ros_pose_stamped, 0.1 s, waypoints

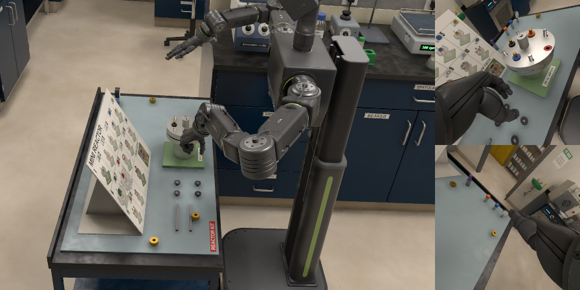R 407 -370 209, 0 -1 -100, 100 0 0, 23, tips 46 87 62, 23 120 82, 4 126 89, -15 122 82, -33 103 72. L 378 135 136, -23 -5 -97, -86 47 18, 30, tips 13 -18 105, 20 -60 105, 5 -61 106, -8 -34 55, -18 -33 50. Base. Camera 452 1534 1146, -8 -82 -57, -100 4 8
right_pose: {position: {x: 0.4073, y: -0.3700, z: 0.2093}, orientation: {x: 0.705, y: 0.709, z: -0.003, w: 0.002}}
right_gripper: {position: 0.0235}
right_thumb: {thumb_x: 0.0461, thumb_y: 0.0872, thumb_z: 0.0621}
right_index: {index_x: 0.0227, index_y: 0.1204, index_z: 0.0815}
right_middle: {middle_x: 0.0035, middle_y: 0.1261, middle_z: 0.0893}
right_ring: {ring_x: -0.0149, ring_y: 0.1220, ring_z: 0.0820}
right_little: {little_x: -0.0332, little_y: 0.1031, little_z: 0.0717}
left_pose: {position: {x: 0.3784, y: 0.1345, z: 0.1359}, orientation: {x: 0.513, y: -0.850, z: -0.037, w: 0.114}}
left_gripper: {position: 0.0299}
left_thumb: {thumb_x: 0.0128, thumb_y: -0.0181, thumb_z: 0.1047}
left_index: {index_x: 0.0195, index_y: -0.0604, index_z: 0.1054}
left_middle: {middle_x: 0.0051, middle_y: -0.0608, middle_z: 0.1055}
left_ring: {ring_x: -0.0084, ring_y: -0.0340, ring_z: 0.0555}
left_little: {little_x: -0.0182, little_y: -0.0329, little_z: 0.0499}
base: {forward: 0.0000, left: 0.0000, turn_left: 0.000}

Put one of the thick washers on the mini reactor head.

right_pose: {position: {x: 0.4083, y: -0.3710, z: 0.2079}, orientation: {x: 0.705, y: 0.709, z: -0.003, w: 0.001}}
right_gripper: {position: 0.0237}
right_thumb: {thumb_x: 0.0461, thumb_y: 0.0871, thumb_z: 0.0621}
right_index: {index_x: 0.0228, index_y: 0.1204, index_z: 0.0816}
right_middle: {middle_x: 0.0035, middle_y: 0.1270, middle_z: 0.0873}
right_ring: {ring_x: -0.0150, ring_y: 0.1220, ring_z: 0.0820}
right_little: {little_x: -0.0337, little_y: 0.1022, little_z: 0.0720}
left_pose: {position: {x: 0.3639, y: 0.1579, z: 0.0857}, orientation: {x: 0.404, y: -0.914, z: -0.016, w: 0.039}}
left_gripper: {position: 0.0296}
left_thumb: {thumb_x: 0.0128, thumb_y: -0.0180, thumb_z: 0.1048}
left_index: {index_x: 0.0195, index_y: -0.0605, index_z: 0.1049}
left_middle: {middle_x: 0.0051, middle_y: -0.0600, middle_z: 0.1050}
left_ring: {ring_x: -0.0086, ring_y: -0.0341, ring_z: 0.0544}
left_little: {little_x: -0.0178, little_y: -0.0322, little_z: 0.0499}
base: {forward: 0.0003, left: 0.0000, turn_left: -0.001}
